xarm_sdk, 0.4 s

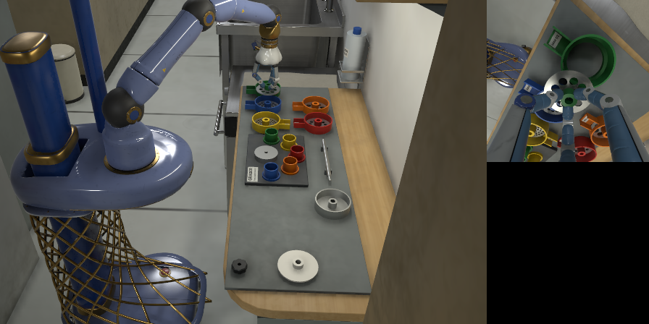R 457 444 942, 0 0 -100, 100 9 0, 19, tips 0 -16 146, 16 9 146, -15 9 146. Base. Camera 433 -1093 1742, -3 80 -60, 100 4 0
arm.set_servo_cartesian([456.6, 443.6, 942.0, 180.0, 0.2, 95.1])
arm.set_gripper_position(115)
arm.move_thumb(0.0, -16.5, 145.9)
arm.move_index(16.0, 9.5, 145.8)
arm.move_middle(-15.4, 9.0, 145.8)
base.move(0.0, 0.0, 0.0)

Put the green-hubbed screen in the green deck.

arm.set_servo_cartesian([456.6, 443.4, 942.2, 180.0, 0.1, 95.1])
arm.set_gripper_position(26)
arm.move_thumb(0.0, -6.9, 141.7)
arm.move_index(2.1, 2.2, 138.1)
arm.move_middle(-2.6, 3.7, 139.8)
base.move(0.0, 12.7, 0.0)
